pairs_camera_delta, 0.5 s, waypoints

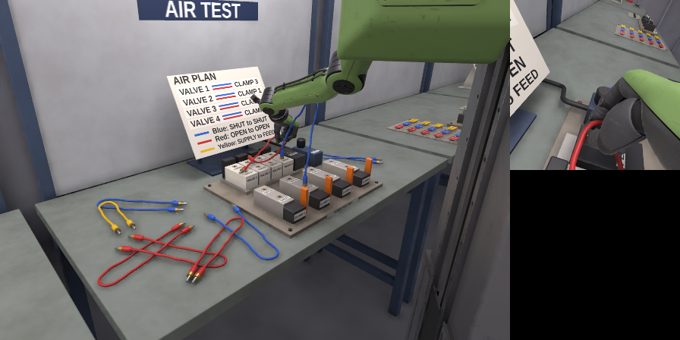R 95 -108 1260, -15 75 64, 78 -31 54, 0, tips 20 40 124, 21 53 125, 6 33 91, -9 32 92. Base. Camera 1361, 0 -92 -39

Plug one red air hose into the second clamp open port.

position x=-28 y=-3 z=-9 rotation rx=-1.0 ry=-2.5 rz=+0.0 thumb thumb_x=+0 thumb_y=+0 thumb_z=+0 index index_x=+0 index_y=-1 index_z=+0 middle middle_x=+0 middle_y=+0 middle_z=+0 ring ring_x=+0 ring_y=+0 ring_z=+0 | base forward=+0 left=+0 turn_left=+0.0
